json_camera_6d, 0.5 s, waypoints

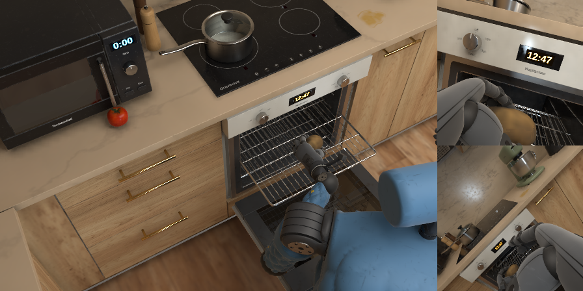R 603 9 1324, -95 8 30, 16 -70 70, 96, tips 17 -13 122, 29 106 124, 6 107 125, -18 107 121. L 334 -4 1743, 36 -28 89, 83 53 -17, 51, tips 17 -14 124, 26 -79 125, 6 -84 125, -15 -75 121. Camera 2115, -5 -60 -80
{"right": {"position": [0.603, 0.009, 1.324], "rotation": [-0.263, -0.713, -0.650, 0.160, -0.697, 0.699], "gripper": 0.096, "thumb": [0.017, -0.013, 0.122], "index": [0.029, 0.106, 0.124], "middle": [0.006, 0.107, 0.125], "ring": [-0.018, 0.107, 0.121]}, "left": {"position": [0.334, -0.004, 1.743], "rotation": [0.426, -0.796, -0.431, 0.828, 0.534, -0.169], "gripper": 0.051, "thumb": [0.017, -0.014, 0.124], "index": [0.026, -0.079, 0.125], "middle": [0.006, -0.084, 0.125], "ring": [-0.015, -0.075, 0.121]}}

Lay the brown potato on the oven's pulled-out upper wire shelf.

{"right": {"position": [0.604, 0.032, 1.351], "rotation": [-0.264, -0.711, -0.651, 0.159, -0.698, 0.698], "gripper": 0.096, "thumb": [0.017, -0.013, 0.122], "index": [0.029, 0.106, 0.124], "middle": [0.006, 0.107, 0.125], "ring": [-0.018, 0.107, 0.121]}, "left": {"position": [0.336, 0.017, 1.771], "rotation": [0.430, -0.792, -0.434, 0.824, 0.541, -0.171], "gripper": 0.037, "thumb": [0.019, -0.046, 0.116], "index": [0.025, -0.059, 0.121], "middle": [0.006, -0.069, 0.122], "ring": [-0.015, -0.072, 0.120]}}
